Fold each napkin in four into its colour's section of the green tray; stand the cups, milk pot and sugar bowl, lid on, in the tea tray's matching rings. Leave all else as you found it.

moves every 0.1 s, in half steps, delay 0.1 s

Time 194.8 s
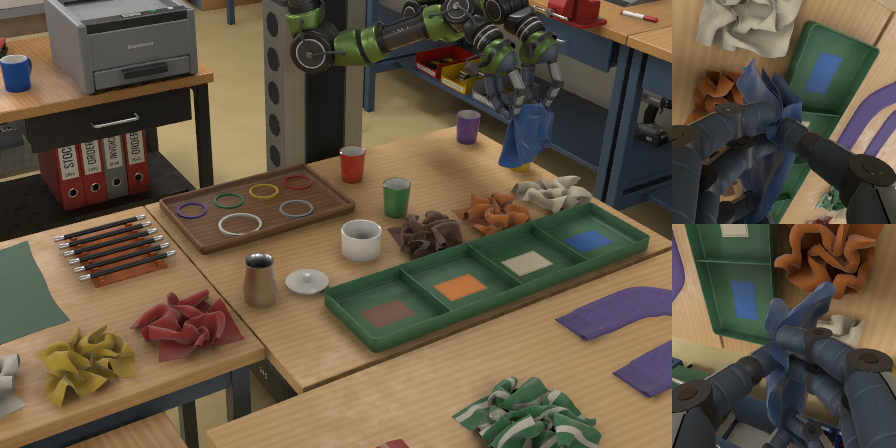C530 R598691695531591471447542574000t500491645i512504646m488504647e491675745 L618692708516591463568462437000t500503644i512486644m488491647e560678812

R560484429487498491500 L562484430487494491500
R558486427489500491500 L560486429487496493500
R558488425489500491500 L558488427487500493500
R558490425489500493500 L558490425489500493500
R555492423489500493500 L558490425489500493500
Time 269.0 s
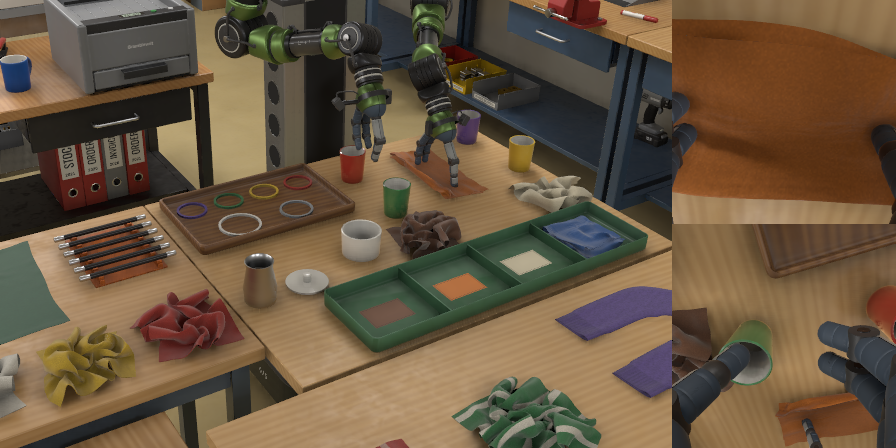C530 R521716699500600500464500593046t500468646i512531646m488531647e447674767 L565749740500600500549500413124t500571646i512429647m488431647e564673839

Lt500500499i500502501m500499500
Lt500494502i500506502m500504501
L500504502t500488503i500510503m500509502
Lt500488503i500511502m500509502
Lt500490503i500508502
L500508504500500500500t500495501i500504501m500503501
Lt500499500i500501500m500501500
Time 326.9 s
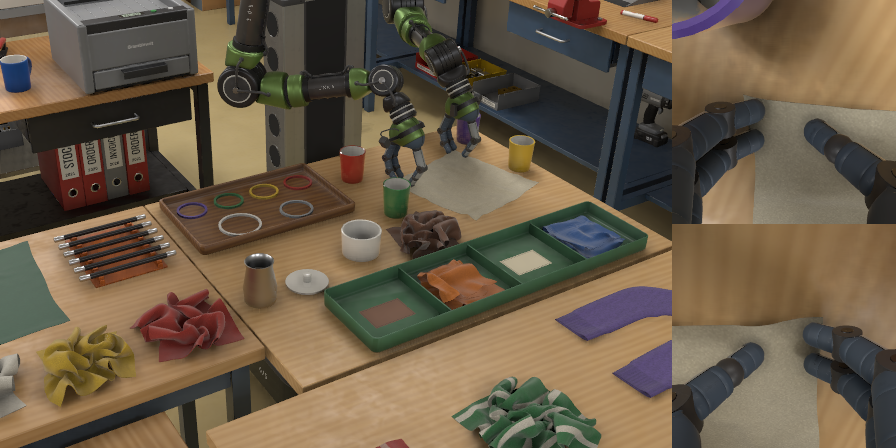C530 R544748727500600500427500569026t500478646i512521647m488521647e447701756 L581749768499600500573501431026t500523646i512479646m488479647e548685863

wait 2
R500502500 L500502500
R498506500 L500504500
R498508500 L500508500
R498508500 L498510500
R500508500 L498512502
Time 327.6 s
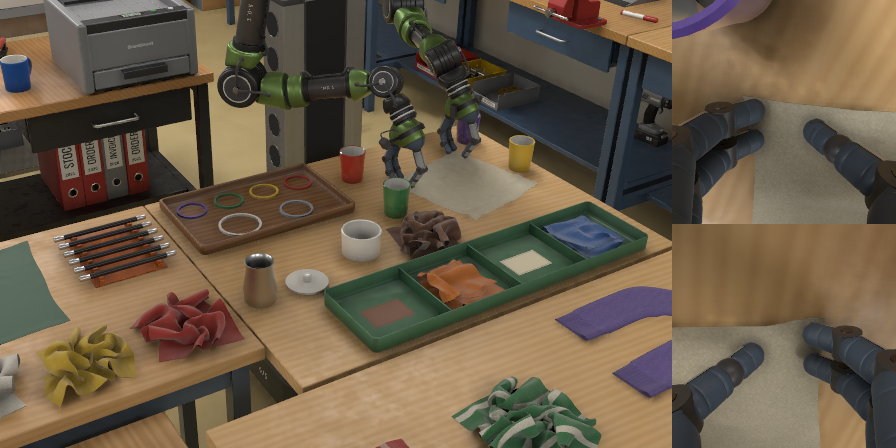C530 R544749727500600500427500569026t500478646i512521647m488520647e447701756 L581749768499600500573500431026t500522645i512479646m488479647e548685863

Rm500501500
R500508500 L498510502
Rt500501500 L500508500m500499500
Li500500501
Lt500500501
Lt500500501
Lm500499501
hold
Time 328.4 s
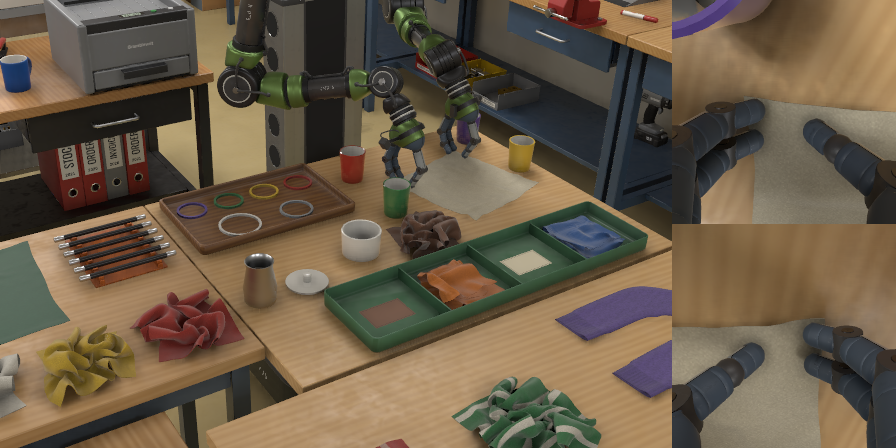C530 R544749727500600500427500569026t500478645i512521646m488521646e447701755 L581749768500600500573500431026t500522646i512479647m488479647e549685863

L498508502
Rt500504500i500496500m500497501 Lt500496500i500504500m500504500
R498506500t500505500i500495500m500496500 Lt500495500i500505500m500505500
Li500505500m500505500
Rt500505500i500495500m500495500 L500506500t500495500i500505500m500505500
Rt500505500i500496500m500496500 Lt500495500i500505500m500505500
Rt500505500i500496500m500496500 Li500505500m500505500
Rt500505500i500496500m500496500 L498506502t500496500i500505500m500505500
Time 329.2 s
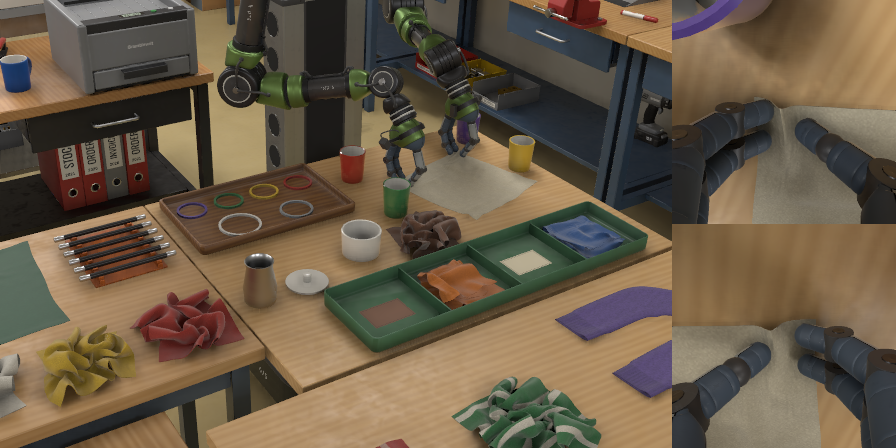C530 R544749727500600500427500569016t500482646i512516646m488516646e447701756 L581749768500600500573500431015t500516645i512485647m488485647e549685863

Rt500505500i500496500m500496500 L498508502t500496500i500505500m500505500
Rt500505500i500496500m500496500 Lt500496500i500505500m500505500
Rt500506500i500496500m500495500 Lt500496500i500504500m500505500
R498506500t500506500i500496500m500495500 Lt500497500i500504500m500504500
Rt500506500i500496500m500495500 Lt500497500i500504500m500504500
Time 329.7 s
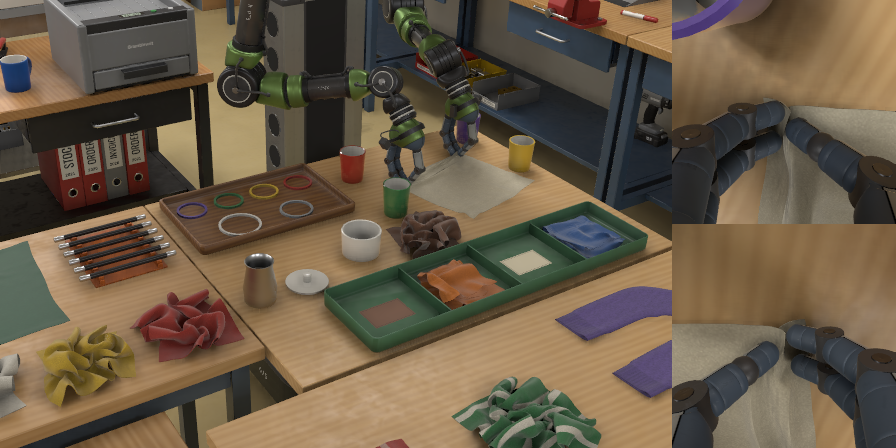C530 R544749727500600500427500569005t500489646i512510646m488511646e447700756 L581749768500600500573500431000t500510645i512492646m488492646e549685863

Rt500506500i500495500m500495500 Lt500501500i500504500m500504500
Rt500506500i500495500m500495500 Li500504500m500505500
Rt500507499i500494500m500495500 L498506502i500505500m500505500
Rt500504499i500493499m500495500 L500506500i500502500m500502500
Rt500505498i500496498m500498499 Lt500496499i500502499m500502499
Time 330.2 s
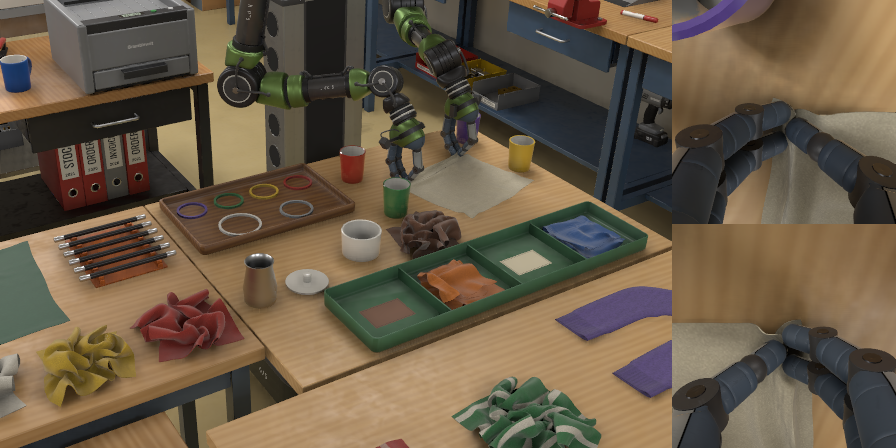C530 R544749727500600500427500569000t500493647i512507648m488505647e447701755 L580749768500600500573500431000t500511645i512496647m488497647e549684864

Rt500509496i500493497m500495497 Lt500492498i500504498m500504498
Rt500513494i500491496m500493496 Lt500492497i500505497m500505497
hold
Lt500493497
Li500505498m500506498
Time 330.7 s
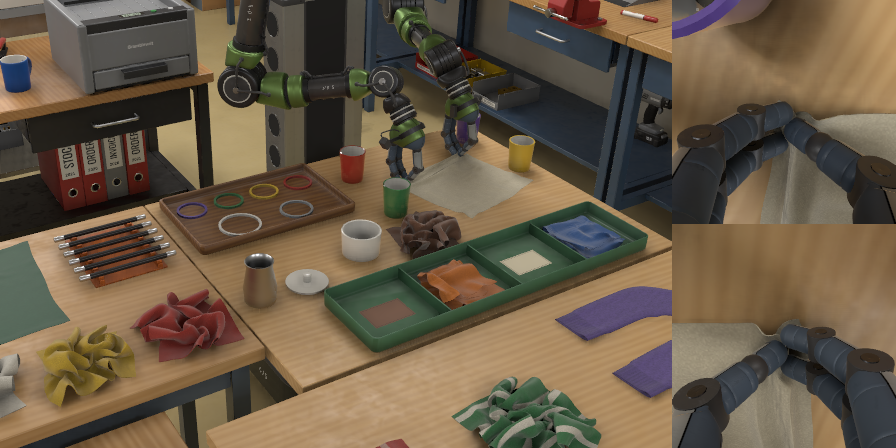C530 R544749727500600500427500569000t500494647i512506647m488504647e447701755 L581749768500600500573500431000t500509645i512497646m488497646e549685863

Rt500517492i500487494m500489495 Lt500488495i500509496m500510496
R498504500t500521489i500484492m500486493 Lt500485492i500511494m500513494
Lt500484492i500511494
Ri500485493
Lt500485493
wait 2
R498502500500504500500 L500502500502504500500
R498500500500510500500 L500500500502510500500
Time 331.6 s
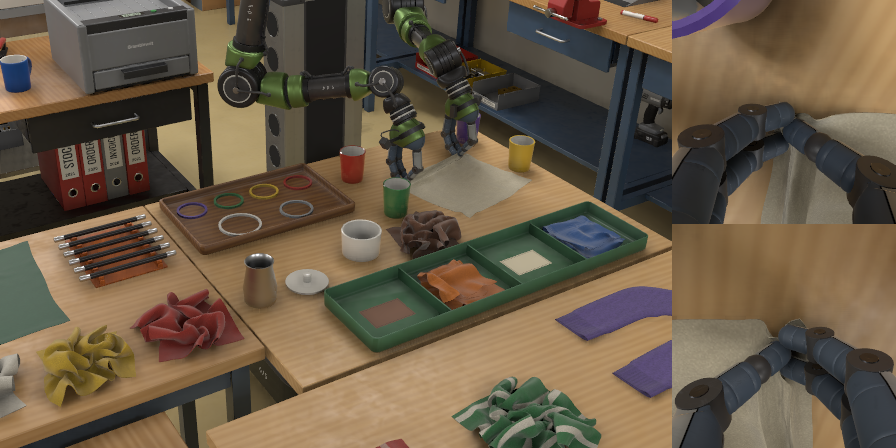C530 R544749727500600500427500568000t500496646i512505647m488503646e447701755 L581749768499600500573500431000t500508644i512498645m488497646e548685863

R498498500500518500500 L500496500502518500500
R498494500500526500500 L500492500500524500500
R496492502500532500500 L500488500500530500500
R495488505500536500500 L500486500500534500500
R493486507500530502500t500516491 L498484500500530500500
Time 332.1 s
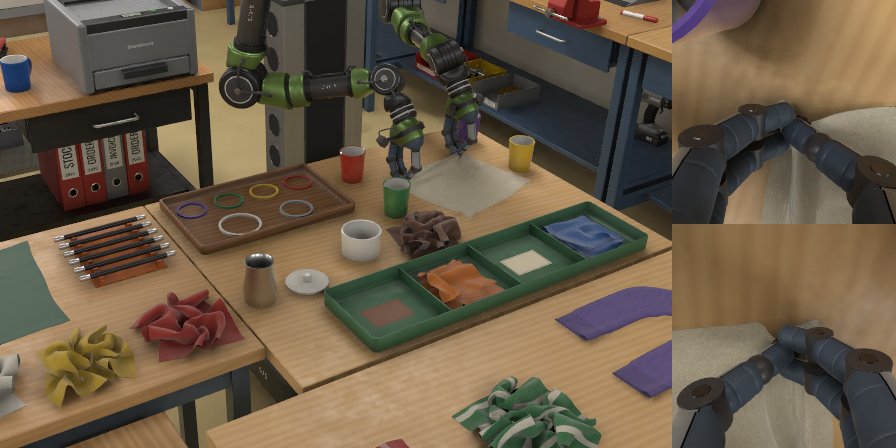C530 R544748727500600500436500577000t500498645i512504646m488502646e448701755 L581748768499600501564501423000t500508644i512498645m488497646e545684863

R489484509502522504500 L498484500500520502500
R482484518 L496484502502510502500
R475484525504506504500 L495484507504502504500
R468484534504502504500 L491484509504498504500
R466486538507500505500t500496501i500501501m500502501 L489484509505496505500
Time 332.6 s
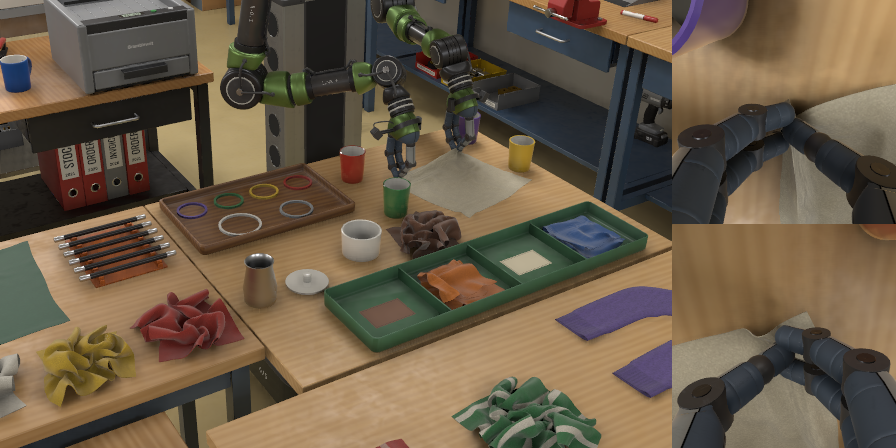C530 R541745730499600502448498585000t500499645i512503646m488502646e448701754 L580745768499600502553502415000t500508644i512498645m488497646e541684862

R466486538509500505500 L489486509509494505500
R468486536511500507500i500501500 L491486509511492505500
R470484534511500507500t500503498i500498498m500498499 L493484507513490505500
R472486534513500509500t500505498i500496498m500496499 L493484507513490505500
R476486533513500507500t500508496i500494497m500494497 L493486507513490507500
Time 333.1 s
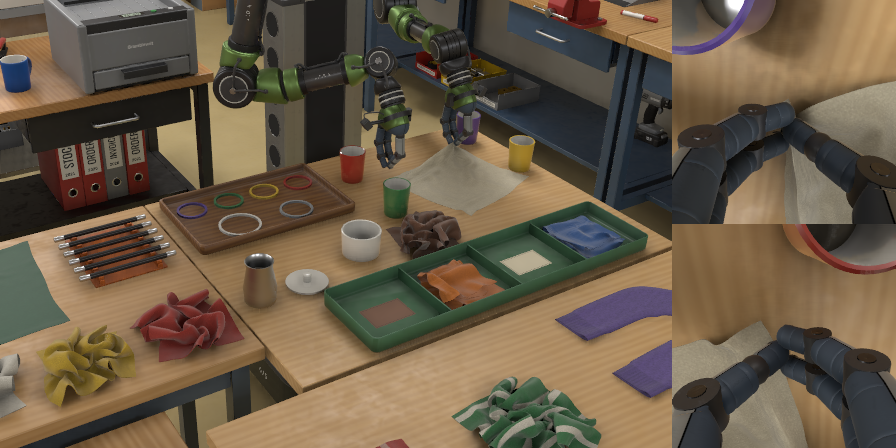C530 R535742737495600507449492585000t500495645i512504647m488504647e443700753 L578742770495600507557509418000t500508644i512498645m488497646e543684862

R479488529511500507500t500509496i500492497m500492497 L493488507513492507500
R483490524509500505500t500506497i500495498m500495498 L493490505511494505500
R488492518506500503500t500507497i500494498m500495498 L494492503508496503500
R491496511t500505498i500496498m500496498
hold
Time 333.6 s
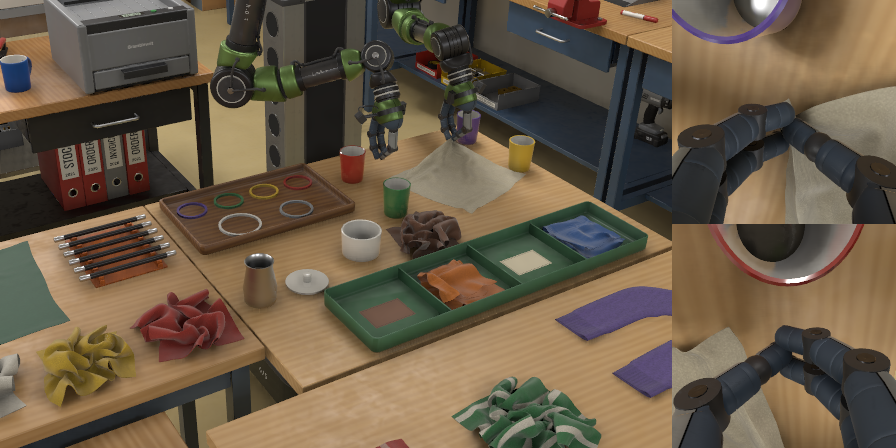C530 R530740743491599514449484584000t500497645i512503646m488503646e442699752 L577740771491599515560517422000t500508644i512498645m488497646e546687859

R498500502502500502500t500504498i500497498m500497498
hold
Rt500505497i500496498m500496498
Rt500508496i500493497m500493497
Rt500509495i500492496
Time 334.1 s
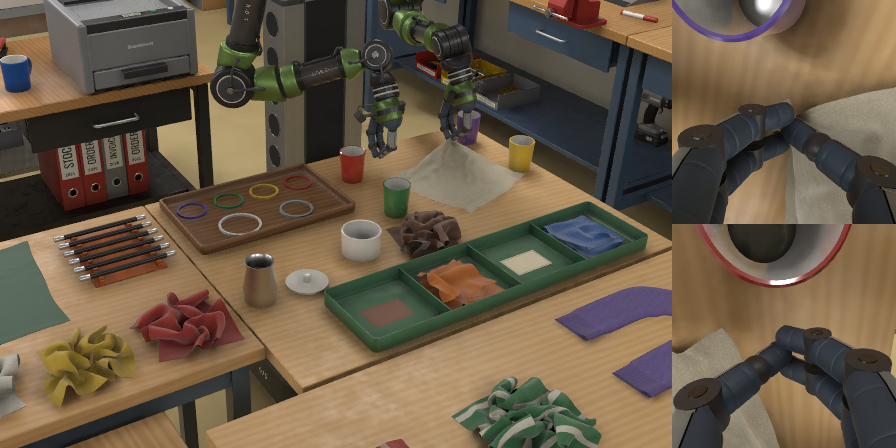C530 R530740744491598515449482584000t500497645i512503646m488503646e442699752 L577740772491598516561518423000t500508644i512498645m488497646e546687859

Rt500510495i500491496m500491496
Ri500492496m500492496
Rt500510495i500492496
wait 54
R505500495498496498500
R513500488496492496500t500504497i500498498m500498498
R524502479493486493500t500491500i500509500m500509500
R531504472491480491500t500483501i500514500m500514500
R536506468489476489500t500482502i500515501m500515501
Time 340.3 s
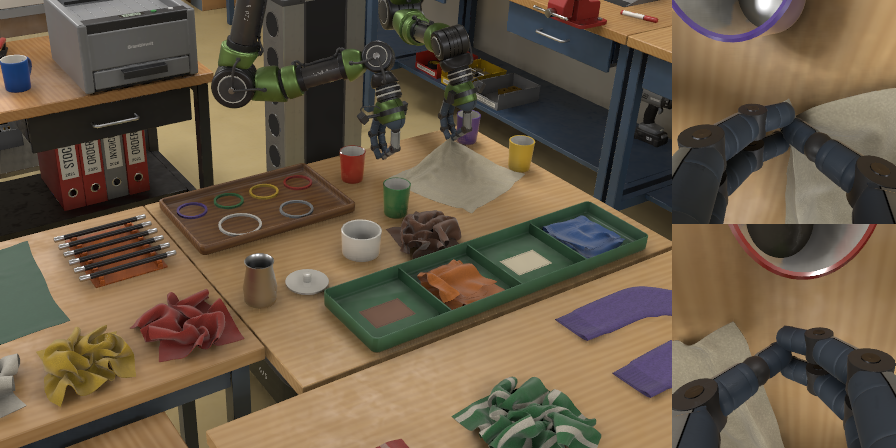C530 R532740741492599513445485582000t500494643i512506645m488505645e443700753 L577740772491598516561518423000t500508644i512498645m488497646e546687859

R538508465489474489500t500486501i500513501m500514501
R538512463489474489500t500493501i500508501
R536516464489474489500
R531524470489478491500
R525530477489482493500
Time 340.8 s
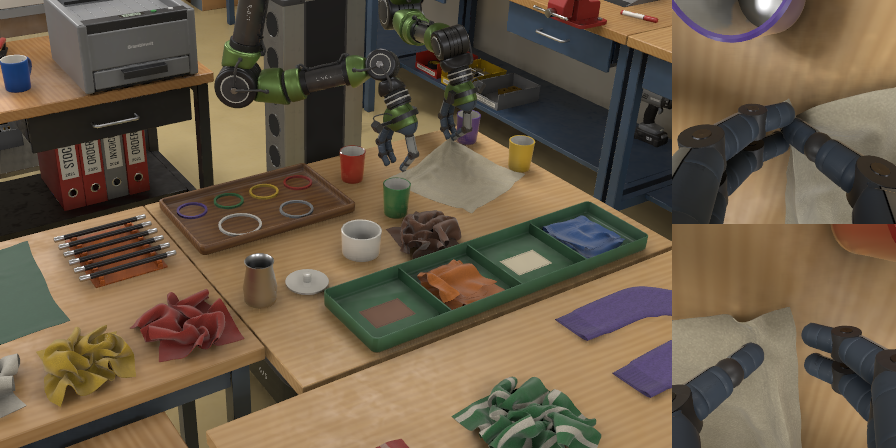C530 R539742735497600505432494573026t500478645i512520646m488521646e445700754 L577740772491598516561518423000t500508644i512498645m488497646e546687859

R516532486493488495500
R507528493
R502520498
hold
hold
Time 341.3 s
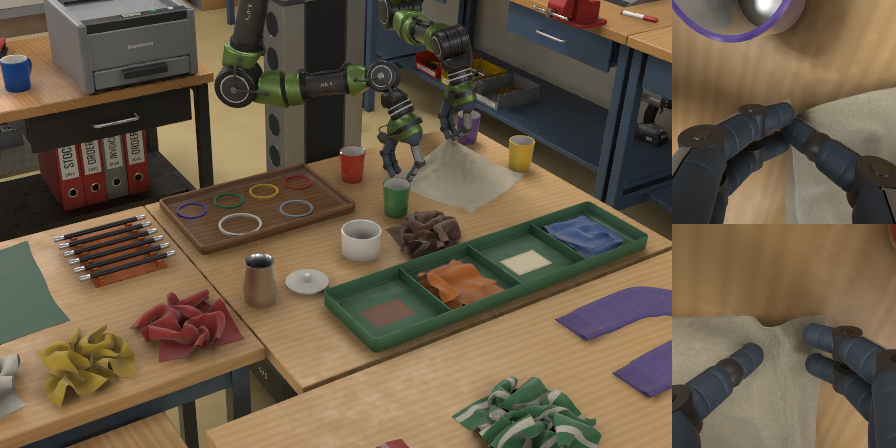C530 R543748732500600501426499567027t500477646i512521646m488522646e445700755 L577740772491598516561518423000t500508644i512498645m488497646e546687859

hold
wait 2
R500502500
R500506500
R500508500
R500508500
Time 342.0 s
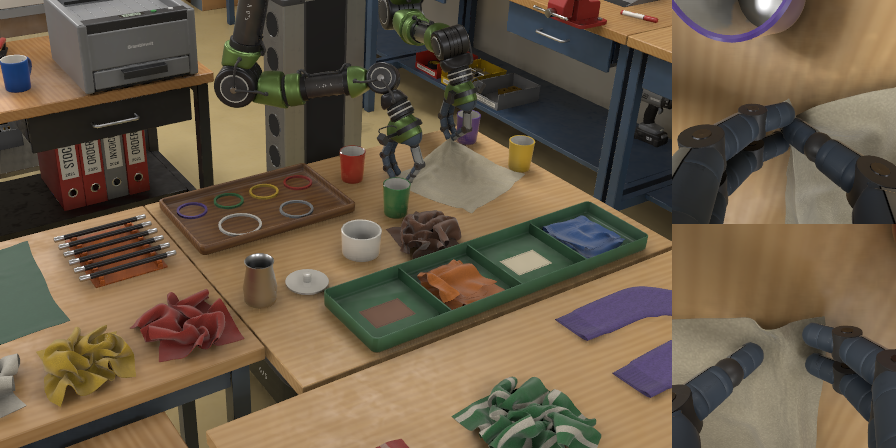C530 R543749732500600501426499567027t500477646i512521646m488522646e445700755 L577740772491598516561518423000t500508644i512498645m488497646e546687859

R498508500
R498508500
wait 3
Rt500505500i500496500m500496500
hold
Ri500496500
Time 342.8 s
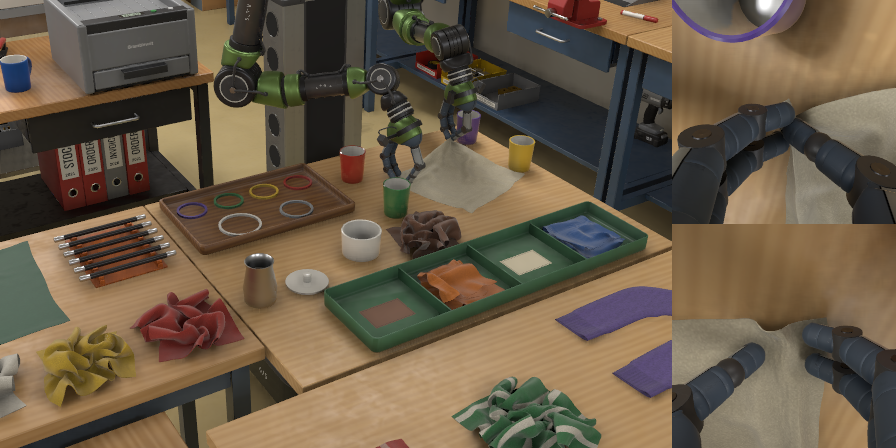C530 R543749732500600500426500567023t500479645i512520646m488520646e445700755 L577740772491598516561518423000t500508644i512498645m488497646e546687859

Rt500504500i500496500m500496500
Rt500504500i500496500m500496500
Ri500496500
Rt500504500i500496500m500496500
Rt500503501i500496501m500496501
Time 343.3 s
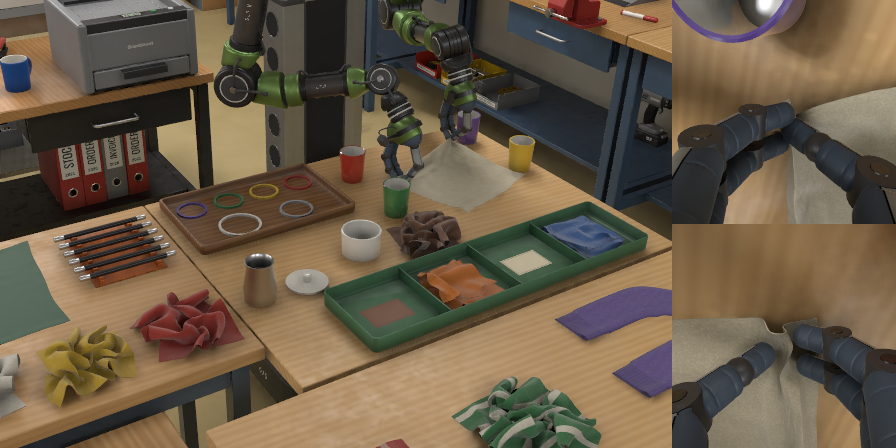C530 R543749732500600500426500567012t500486645i512514646m488515646e445700755 L577740772491598516561518423000t500508644i512498645m488497646e546687859

Rt500503501i500496501
Rt500503501i500496501m500496501
Rt500504500i500495500m500495500
Rt500505500i500495500m500494500
R498506500t500505500i500495500m500494500
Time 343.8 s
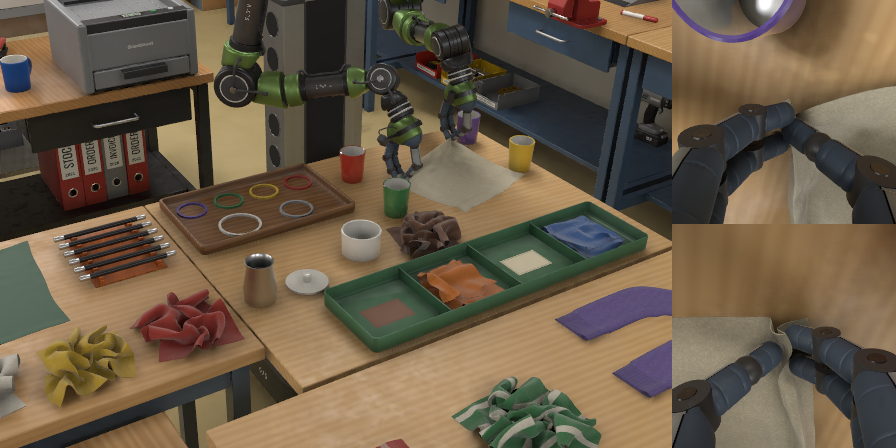C530 R543749732500600500426500567002t500490645i512509647m488510647e445700755 L577740772491598516561518423000t500508644i512498645m488497646e546687859

Rt500501500i500495500m500495500
Rt500499500i500494500m500494500
Rt500500499i500493499m500493499
Rt500504498i500497498m500497498
Rt500509497i500495497m500495497
Rt500512496i500494497m500494497
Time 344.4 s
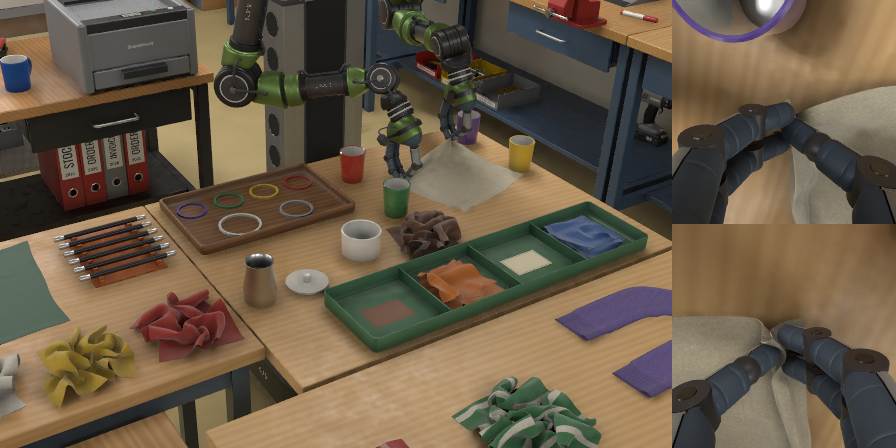C530 R543749732500600500426500567000t500489646i512505647m488505647e445700755 L577740772491598516561518423000t500508644i512498645m488497646e546687859

Ri500493497m500494497
hold
Rt500512495i500491496m500492496
R496506500t500517492i500487494m500488494
R496504500t500518491i500486493m500487494
Rm500487494
hold
Rt500518491
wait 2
R494500503
R492494503500502502500
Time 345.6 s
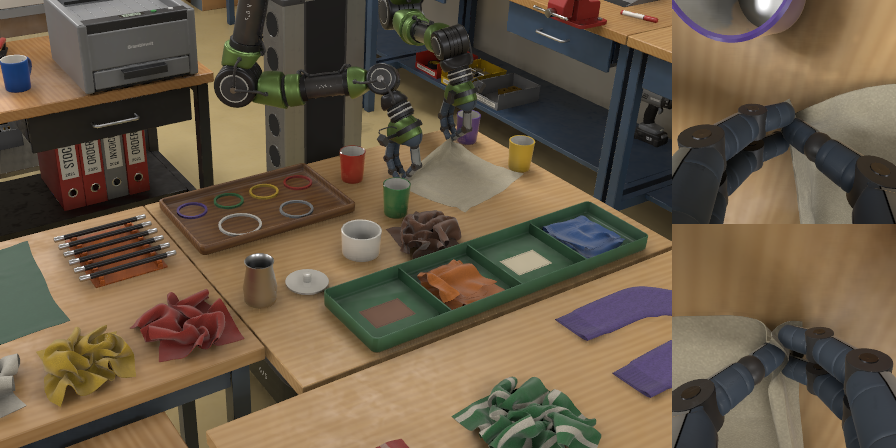C530 R543749732500600500426500567000t500492646i512505647m488504646e445700755 L577740772491598516561518423000t500508644i512498645m488497646e546687859

R489488505502506504500
R487480508504508504500
R483476512507512505500
R480476514509514507500
R476476519509516509500 L498500500502500502500
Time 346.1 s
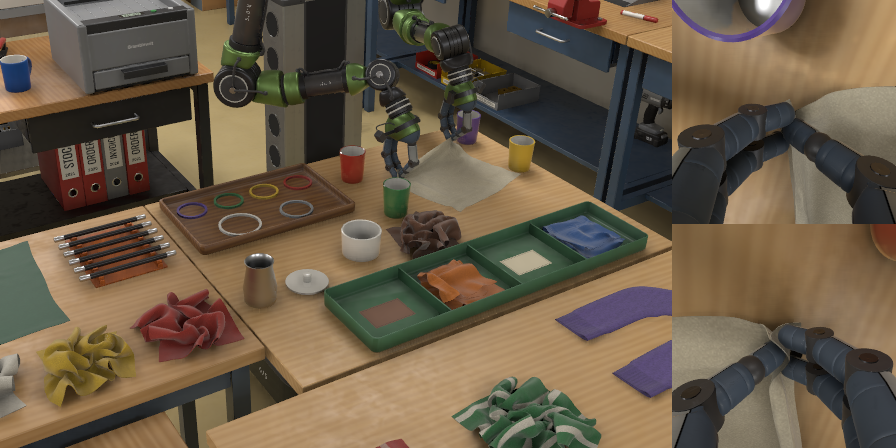C530 R541747733498600502428497570000t500492645i512505647m488504646e444700754 L577740772491598516561518423000t500508644i512498645m488497646e546687859

R476478519511516511500 L498500500504500502500
R474480521511518511500 L498500500504500504500
R475480523513518511500 L500500500504500504500
R473484527513518511500 L500500500504500504500
R473484529511518511500 L500500502504500502500
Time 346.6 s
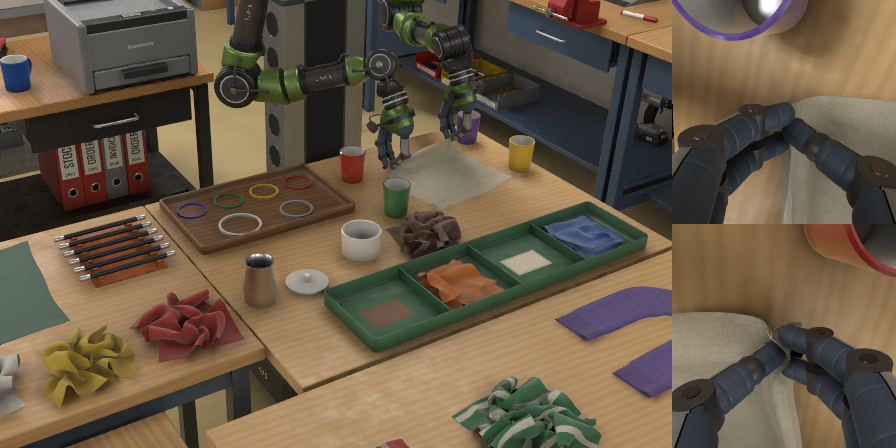C530 R536742737493599510437487577000t500492645i512505647m488504646e445700754 L577740772489598518561521423000t500508644i512498645m488497646e546688857

R473488529511516511500 L500500502504500502500
R475492527509516509500 L500500502504500502500
R478494523509512507500
R482498518507510505500 L498500502502500502500
hold
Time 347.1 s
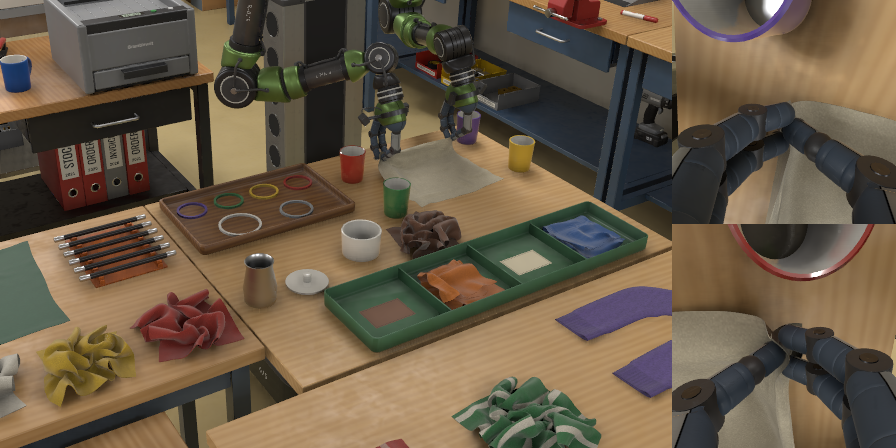C530 R531740743488598518447478582000t500492645i512505647m488504646e444700753 L577740772488597520560523424000t500508644i512498645m488497646e546689856

hold
hold
R498500500500500502500
hold
hold
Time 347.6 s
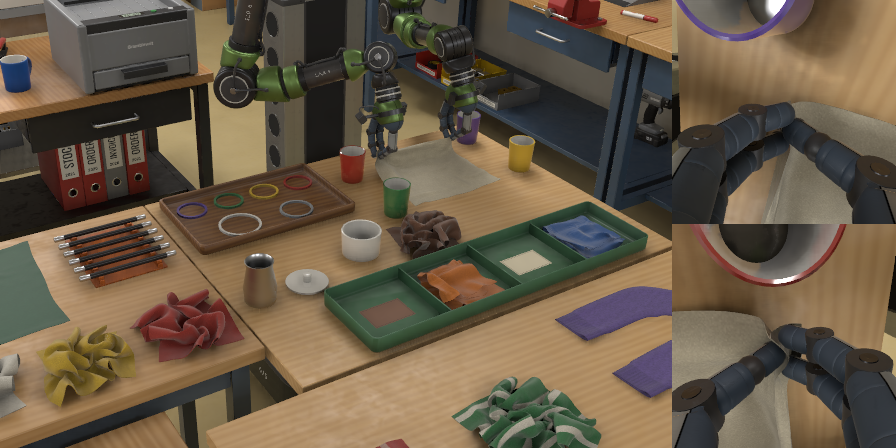C530 R530740744487597521450476583000t500492645i512505647m488504646e444700753 L576740772487597521560524424000t500508644i512498645m488497646e546689855

R498500498
R498496498 L502496500
R498488498e498488500 L502488500e500490498
R498476498e498476500 L502474500e500476498
R498462498e498460500 L500460500e500460498
R498448498e500450500 L500446502e500452498
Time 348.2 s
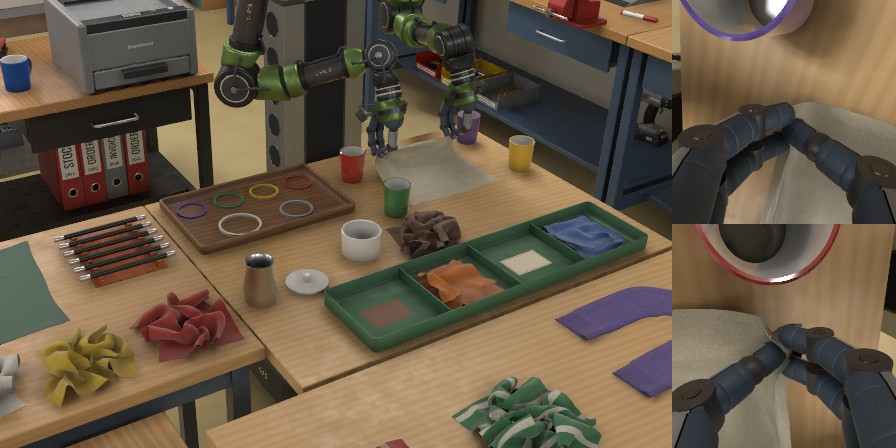C530 R530738744487597521450475583000t500492645i512505647m488504646e444699753 L576738772487597521560524424000t500508644i512498645m488497646e546688855

R498436498e502446500 L500434502e502448498
R498434498e502446500 L500432502e500446498
R500440498e500446500 L502440500e500446498
R500444498e500444500 L502444500e500446498
R500444498e498444500 L502446500e500444498
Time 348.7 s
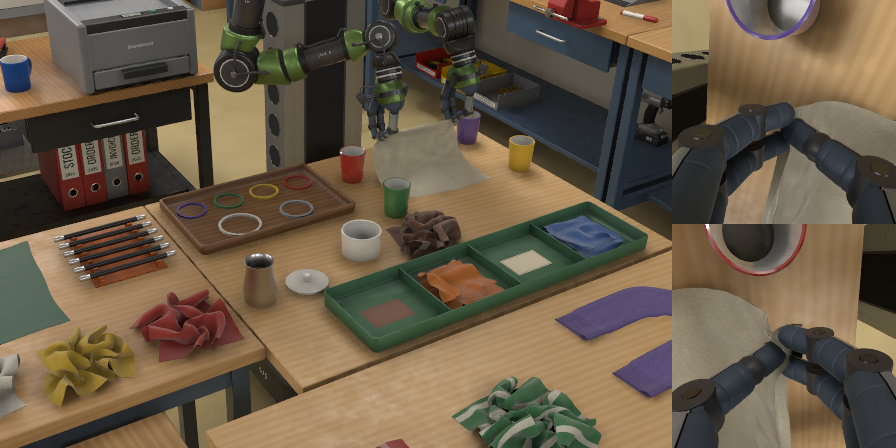C530 R530728744487597521450475583000t500492645i512505647m488504646e445689753 L576728772487597521560524424000t500508644i512498645m488497646e546678855

R498442498e498442500 L500442500e500444498
R498442498e498442500 L500442502e500444500
R498444498e498444500 L500444502e500444500
R498444498e498444500 L500444502e500446500
R498446500e498444500 L502446500e500446498
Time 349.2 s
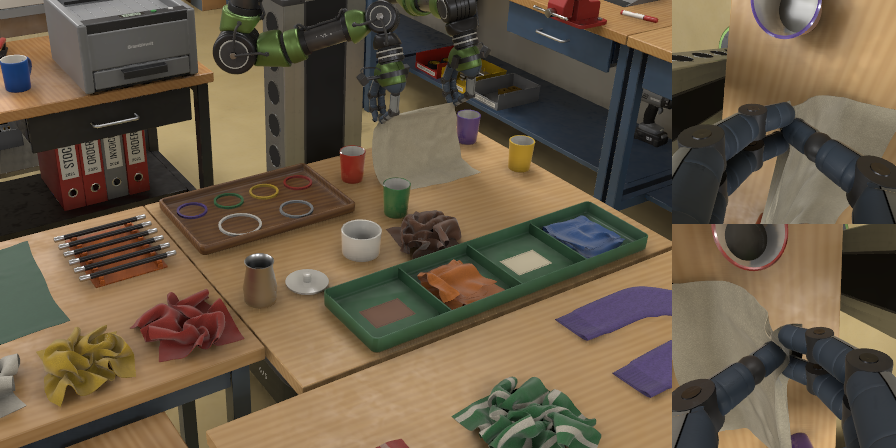C530 R530715744487597521450475583000t500492645i512505647m488504646e445678753 L576715772487597521560524424000t500508644i512498645m488497646e546667855

R498446500e498444500 L502444500e500444498
R498446498e498442500 L502446500e500444498
R498444498e498442500 L500444502e500444500
R498446498e498444500 L500446502e500444500
R498444498e500444500 L500444502e500446500
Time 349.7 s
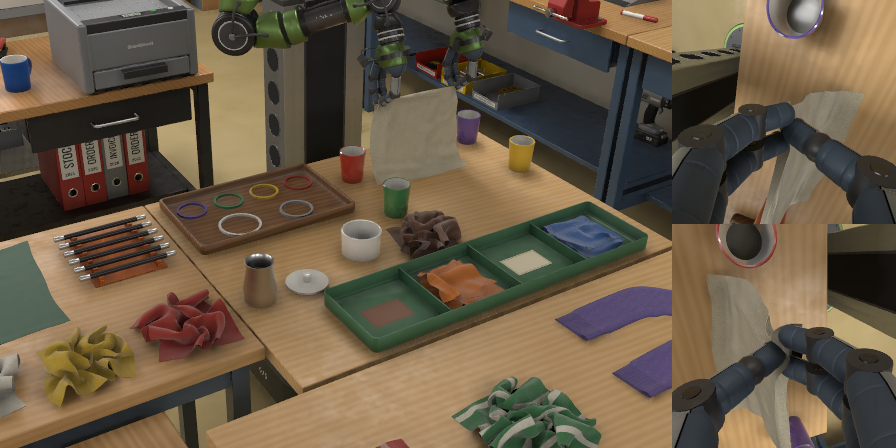C530 R530704744487597521450475583000t500492645i512505647m488504646e445666753 L576704772487597521560524424000t500508644i512498645m488497646e546656855

R500446498e500444500 L502444500e500446498
R500446498e498444500 L502444500e500444498
R500450498e496442500 L502450500e500444500
R498460498e494446501 L500460502e500446502
R498474498e496462500 L500474502e500462502
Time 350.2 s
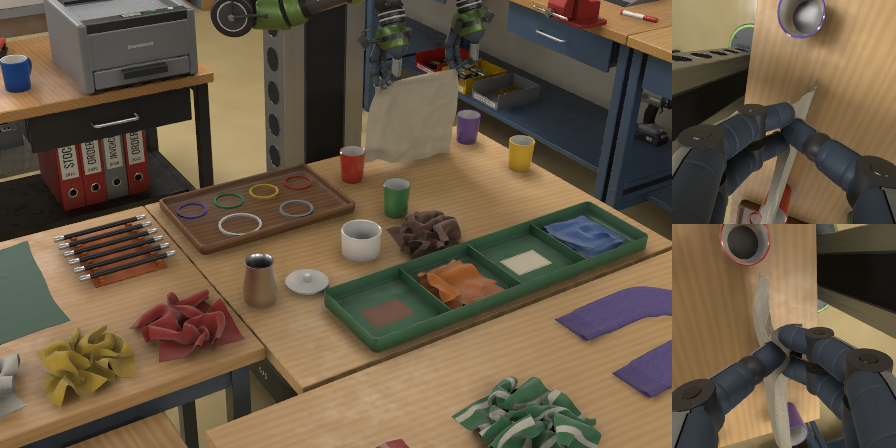C530 R530693744487597521450475583000t500492645i512505647m488504646e445655753 L576693772487597521560524424000t500508644i512498645m488497646e546645855

hold
hold
hold
hold
hold
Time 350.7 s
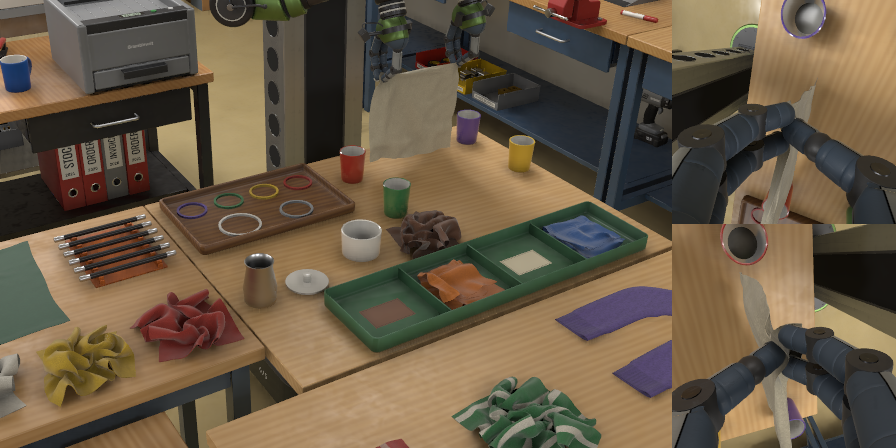C530 R530690744487597521450475583000t500492645i512505647m488504646e444651753 L576690772487597521560524424000t500508644i512498645m488497646e546640855

hold
hold
hold
hold
hold
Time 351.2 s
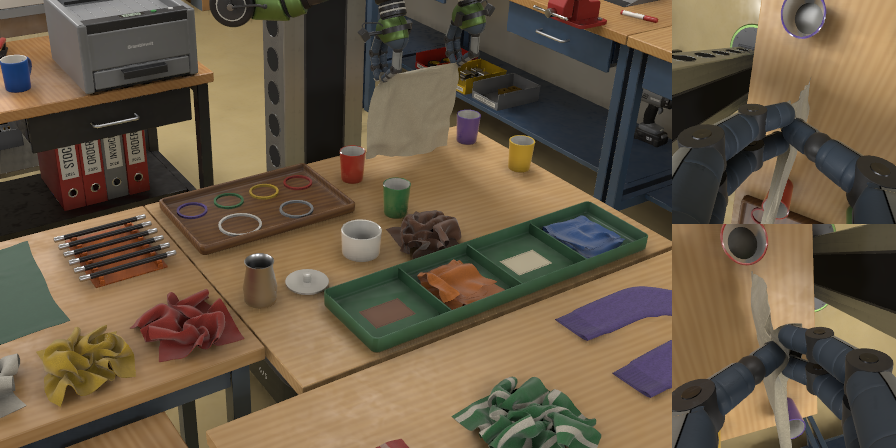C530 R530690744487597521450475583000t500492645i512505647m488504646e444651753 L576690772487597521560524424000t500508644i512498645m488497646e546640855

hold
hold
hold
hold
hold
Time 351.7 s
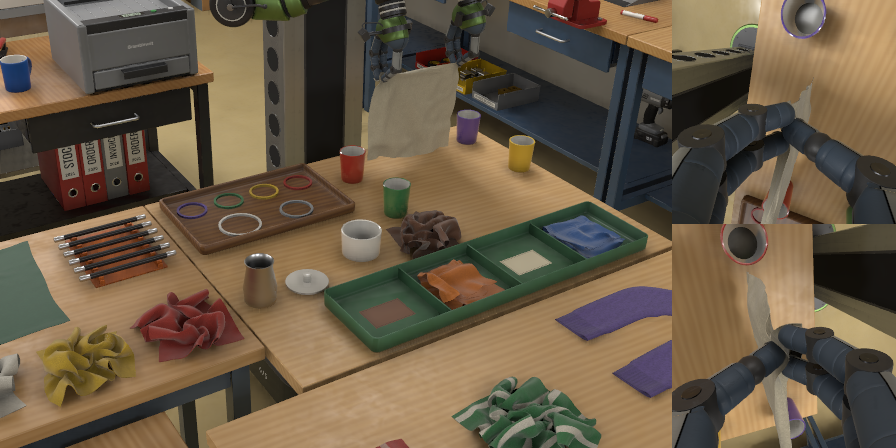C530 R530690744487597521450475583000t500492645i512505647m488504646e444651753 L576690772487597521560524424000t500508644i512498645m488497646e546640855

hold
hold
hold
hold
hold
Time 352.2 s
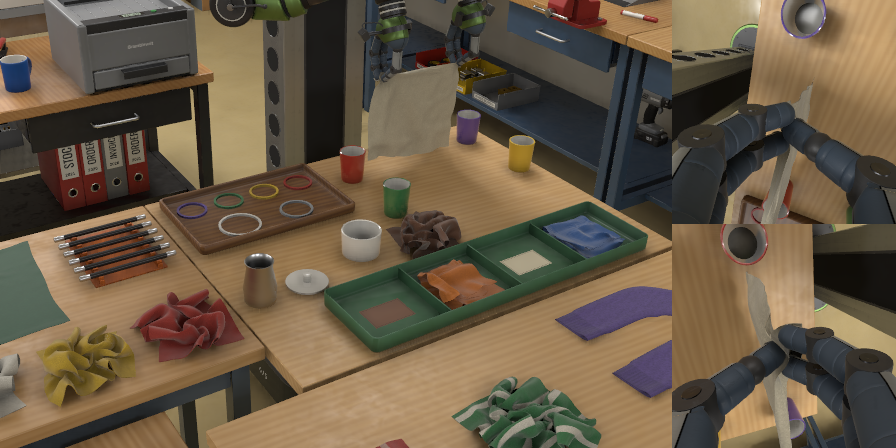C530 R530690744487597521450475583000t500492645i512505647m488504646e444651753 L576690772487597521560524424000t500508644i512498645m488497646e546640855

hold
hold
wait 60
R498508500 L500502502502500500500
R498516500502500500500 L500504502
R498526500504500502500 L500508500504500502500
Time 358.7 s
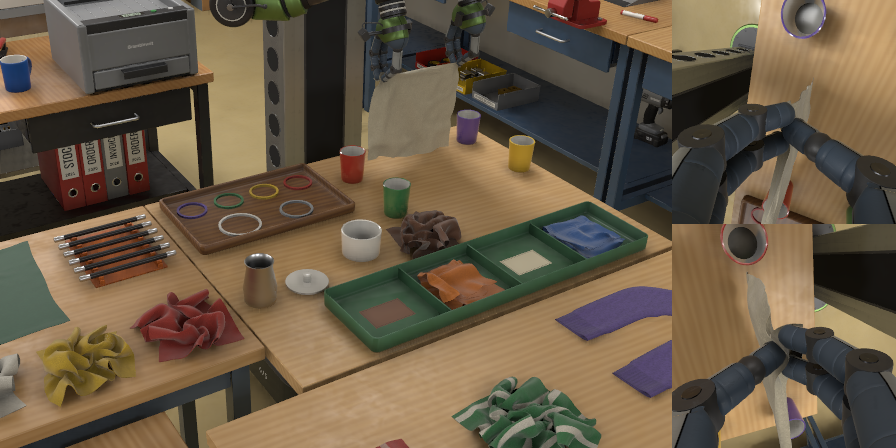C530 R530690744487597521450475583000t500492645i512505647m488504646e444651753 L576690772487597521560524424000t500508644i512498645m488497646e546640855

R500534500504500504500 L500510500504498502500
R503536494506500503500 L502514496506498503500
R507534487506500503500 L507516487506500503500
R515530472508500503500 L515518474509500505500
R523526459507500505500 L524520461509500505500
